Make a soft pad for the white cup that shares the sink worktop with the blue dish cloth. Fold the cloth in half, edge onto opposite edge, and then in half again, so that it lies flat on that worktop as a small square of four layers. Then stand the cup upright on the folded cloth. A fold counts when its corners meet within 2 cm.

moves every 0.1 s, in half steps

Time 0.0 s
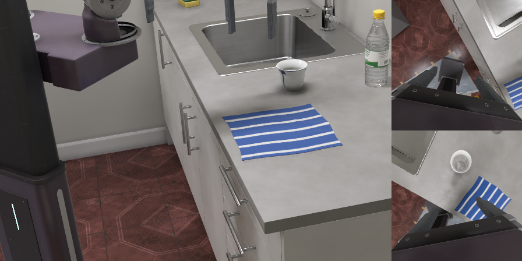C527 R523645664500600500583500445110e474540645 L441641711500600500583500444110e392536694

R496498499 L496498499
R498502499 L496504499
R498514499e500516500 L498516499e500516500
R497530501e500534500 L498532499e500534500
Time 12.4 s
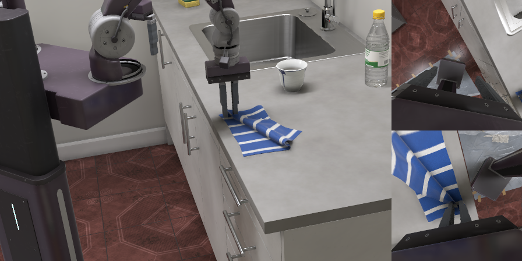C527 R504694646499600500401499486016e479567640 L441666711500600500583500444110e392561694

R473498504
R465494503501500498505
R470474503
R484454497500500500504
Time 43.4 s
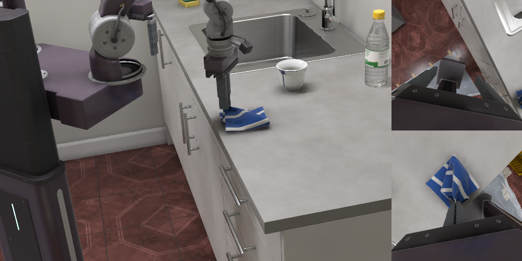C527 R501686644500600500460500408002e472561637 L441666711500600500583500444110e392561694

R487476464500468500500
R485486463499466502500
R487492462497464501500
R488500460498464499500
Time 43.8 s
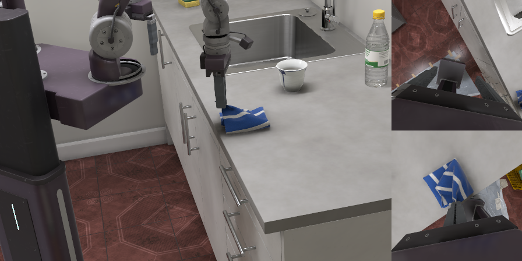C527 R499682636499600501484500401002e468559633 L441666711500600500583500444110e392561694

R488506460498464499500
R490514461498464499500
R490520461498464499500
R492526466500468500500
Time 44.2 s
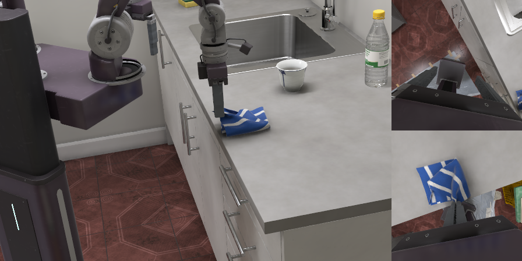C527 R497685628500600500510500400002e470560628 L441666711500600500583500444110e392561694

R495528471500476500500
R497528478498482499500
R497524484498488499500
R496514492498492499500
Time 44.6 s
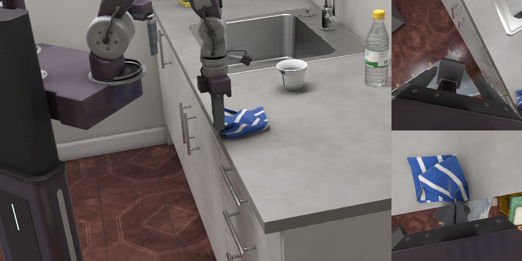C527 R497692623499600500524500403002e475563625 L441666711500600500583500444110e392561694

R497504497
hold
hold
hold
R498500499500500500510
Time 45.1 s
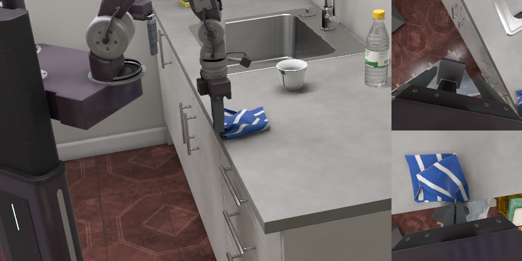C527 R496692622500600500525500403002e476564625 L440666711500600500583500444110e392561694

R498502499500500500516
hold
R499494502500500500511
R499482502
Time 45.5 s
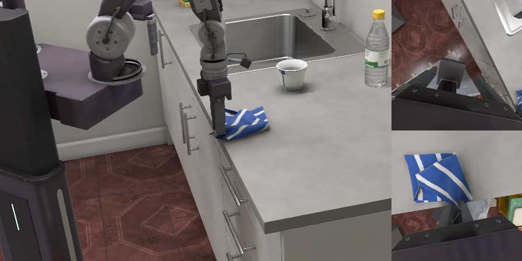C527 R496693622499600500525500403021e476564625 L441666711500600500583500444110e392561694

R499470502500500500503
R501452504
R505442510500506500504
R515454520500526500500
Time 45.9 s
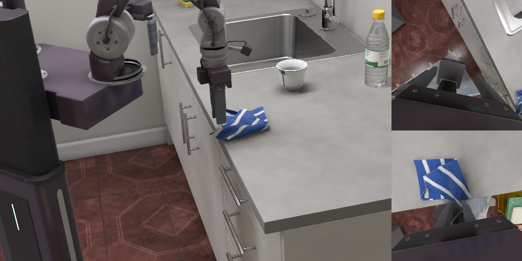C527 R497683623500600500524500403028e468559626 L441666711500600500583500444110e392561694

R522474528500548500503
R531490535500560500500
R535498541502562501504
R534500543503562499500
